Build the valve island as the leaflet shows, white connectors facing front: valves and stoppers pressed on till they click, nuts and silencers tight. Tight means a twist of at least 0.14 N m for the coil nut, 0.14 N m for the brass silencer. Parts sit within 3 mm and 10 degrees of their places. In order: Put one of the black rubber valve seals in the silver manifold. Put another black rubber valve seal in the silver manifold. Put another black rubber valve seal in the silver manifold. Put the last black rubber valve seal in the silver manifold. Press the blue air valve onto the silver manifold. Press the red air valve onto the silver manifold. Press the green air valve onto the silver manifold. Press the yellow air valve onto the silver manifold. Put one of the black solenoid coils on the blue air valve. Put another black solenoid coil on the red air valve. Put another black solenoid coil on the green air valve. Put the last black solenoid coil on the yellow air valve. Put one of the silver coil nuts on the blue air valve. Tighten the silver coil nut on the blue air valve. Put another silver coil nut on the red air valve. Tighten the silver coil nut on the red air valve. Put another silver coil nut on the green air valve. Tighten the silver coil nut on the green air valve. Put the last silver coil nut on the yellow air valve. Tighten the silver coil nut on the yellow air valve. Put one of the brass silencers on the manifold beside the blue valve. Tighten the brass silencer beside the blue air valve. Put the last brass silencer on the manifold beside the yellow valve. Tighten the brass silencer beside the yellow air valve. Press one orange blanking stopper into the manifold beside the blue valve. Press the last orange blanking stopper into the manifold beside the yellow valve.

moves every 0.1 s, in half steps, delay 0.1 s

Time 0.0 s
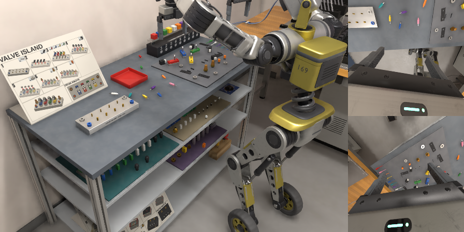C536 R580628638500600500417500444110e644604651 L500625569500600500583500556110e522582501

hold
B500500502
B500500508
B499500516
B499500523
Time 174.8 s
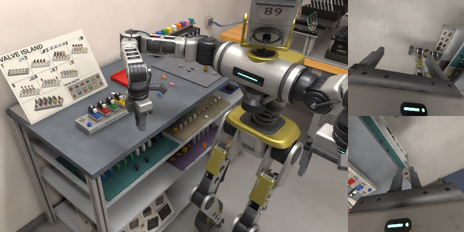C536 R468670461500600500552500414021e452620530 L579625355500600500428500569110e638581388

B560500500
B555500500
B547500500
B538500500
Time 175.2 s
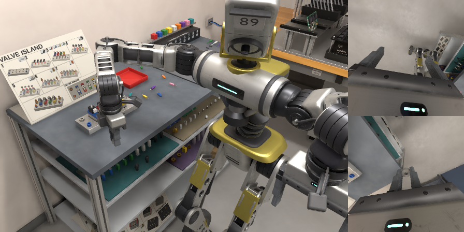C536 R450670443500600500552500414021e435620512 L560625336500600500428500569110e621581370

B527500500
B514500500
B504500498
B499500493
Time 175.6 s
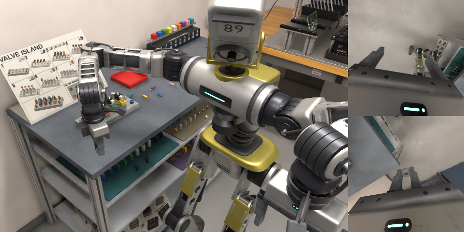C536 R443670435500600500552500414021e430620507 L553625328500600500428500569110e615581364

B499500484
B500500475
B501500466
L498500501 B501500458
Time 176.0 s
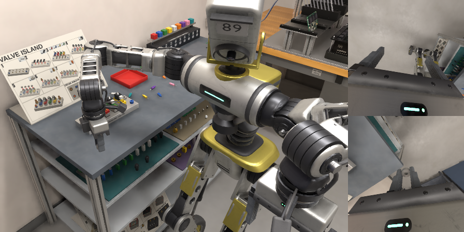C536 R442670441500600500548500412021e432620512 L548625329500600500431500573110e611581362

R499500503 B500500451
L498500501 B500500444
B500500438
L498500501 B500500433
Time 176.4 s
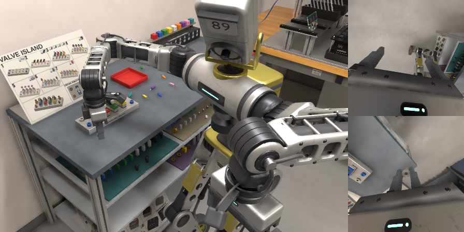C536 R439670460500600500532500405021e444620535 L524625332500600500445500583110e589581352

B500500428
B500500424
B500500422
B500500421
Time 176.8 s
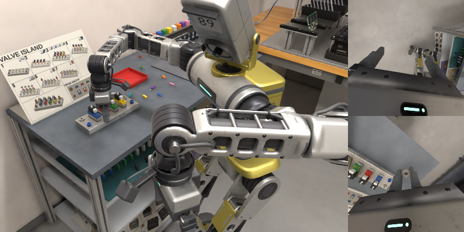C536 R441670482500600500513500401021e457620553 L498625340500600500462500593110e569581347

L500500500 B500500420
B500500421
B500500422
B500500424
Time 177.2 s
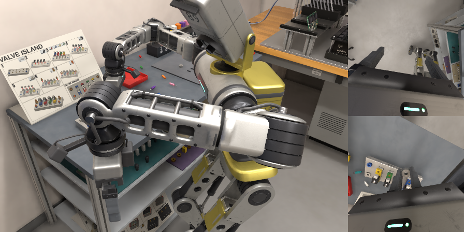C536 R450670512500600500485500401021e488620577 L466625360500600500489500599110e533581348

B500500428
B500500433
B500500438
B500500444
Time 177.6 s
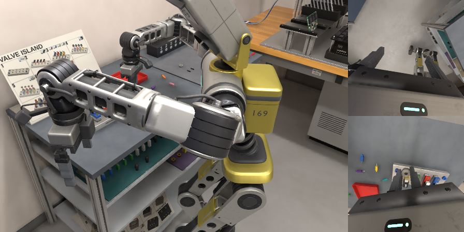C536 R462670533500600500464500407021e514620588 L445625381500600500511500599110e509581354

B500500450
B500500458
L501500497 B500500466
R499500498 B500500475
